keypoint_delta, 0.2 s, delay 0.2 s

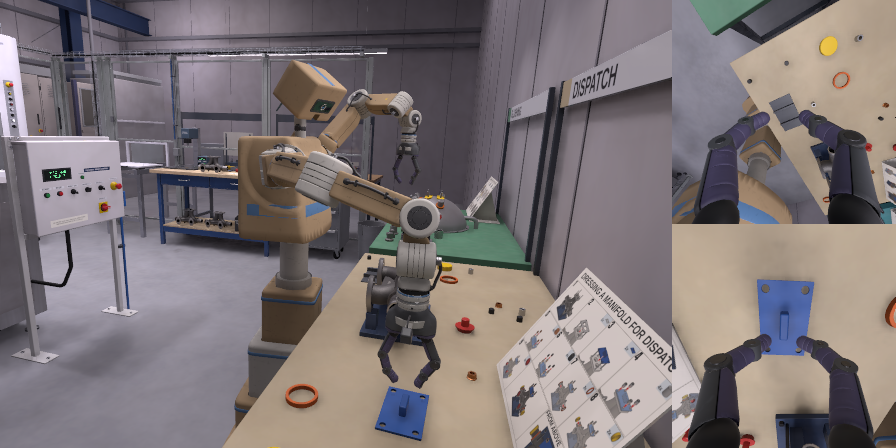R 150 447 687, 0 100 0, -95 0 32, 29, tips 0 -23 146, 0 23 147. L 282 169 1599, 0 100 0, 78 0 -62, 34, tips 0 26 146, 0 -25 147. Base. Camera 523, 1 22 98, 100 -4 0

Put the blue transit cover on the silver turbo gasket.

R500514500495500502504500499t500500500i500501500 L500500500503500497496500503t500500500i500500500 B500500500
